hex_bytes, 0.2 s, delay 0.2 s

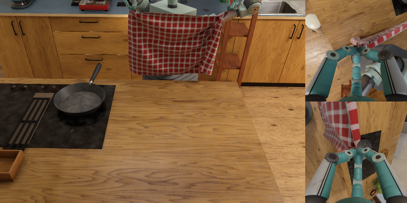R -108 527 1504, 3 87 -50, -58 -39 -72, 0, tips 0 -8 147, 8 5 148, -1 7 145. L 428 525 1491, -38 85 -36, -90 -42 -6, 2, tips 0 13 145, 7 -2 145, -6 -2 146. Camera 980, 0 62 79, 100 -1 0

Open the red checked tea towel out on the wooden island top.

7FF7FF7FF800800800A8B8008008008008008008008008007F2800802800800800BA8800800800800800800800800800
